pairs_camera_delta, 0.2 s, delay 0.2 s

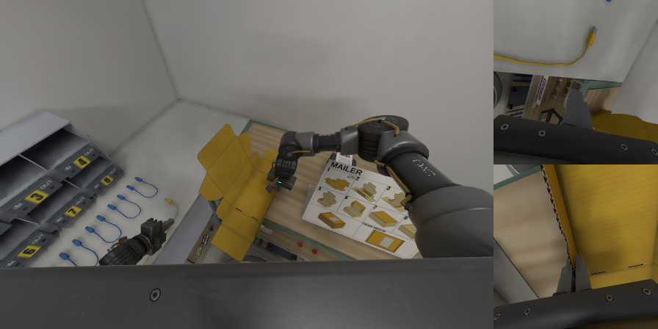R 148 111 773, 3 54 84, -87 -39 28, 3. L -308 232 664, 24 -19 95, 14 -96 -23, 0. Base. Head -1 54. Camera 757, 0 -58 -81

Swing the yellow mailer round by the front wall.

R: position x=-11 y=-3 z=+3 rotation rx=+0.0 ry=+1.3 rz=+1.9 grip=-3 | L: position x=+0 y=+0 z=+0 | base forward=+0 left=+0 turn_left=+0.0
